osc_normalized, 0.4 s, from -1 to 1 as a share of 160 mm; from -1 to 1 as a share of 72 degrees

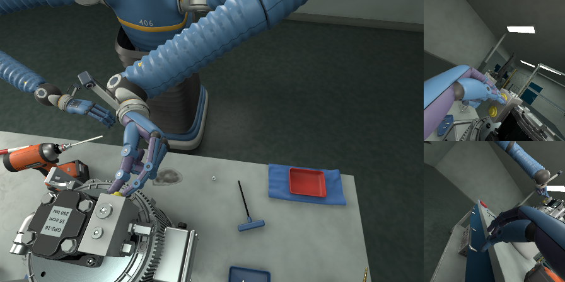R 510 -101 42, 13 60 -79, 17 77 61, 30, tips 15 19 144, 23 64 142, 6 64 142, -10 65 137. L 870 224 476, 100 -10 -1, -10 -96 -26, 0, tips 16 -31 144, 14 -55 143, 6 -36 77, -9 -34 61. Camera 955 380 837, -46 -5 -88, -13 99 1

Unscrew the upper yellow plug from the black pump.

[0.000, 0.000, 0.000, 0.000, 0.000, 0.000, 0.49, 0.000, 0.000, 0.000, 0.000, 0.000, 0.000, 0.000, 0.000, 0.000, 0.000, 0.000, 0.000, 0.002, 0.002, 0.001, -0.156, 0.007, 0.000, 1.00, 0.000, 0.000, 0.000, 0.000, 0.000, 0.000, 0.000, 0.000, 0.000, 0.000, -0.010, -0.012]
